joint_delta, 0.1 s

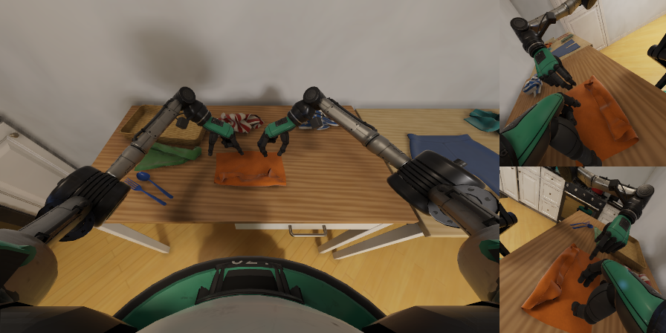R joints 56 28 -56 67 95 -80 -60, 493 -85 903, -21 4 -98, 1 100 4, 36, tips 15 21 124, 23 73 125, 6 73 125, -10 40 66, -22 39 60. L joints 48 21 -38 67 80 -89 -61, 493 87 902, -21 -3 -98, 0 100 -3, 71, tips 15 12 123, 15 -106 124, 6 -43 77, -10 -40 66, -21 -39 59. Torso joints 330. Base. Head 0 52. Camera 95 0 1376, 58 0 -82, 0 -100 0

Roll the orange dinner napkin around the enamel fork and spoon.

R500500500500500500500501t500500500i500500500m500500501r500500500l501501499 L500500500500500500500501t500500500i504500500m500500497r500500500l500500500 B500500500 E500500
